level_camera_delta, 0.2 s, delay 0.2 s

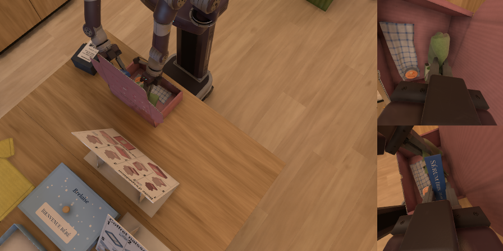R -271 1207 739, 46 72 -52, -75 0 -66, 29. L -150 1236 652, -30 89 -34, -55 -45 -70, 11. Base. Camera 1355, 3 93 37, 100 -4 0

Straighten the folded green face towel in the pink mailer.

R500500500500500500494 L522512516501500497495 B500500500
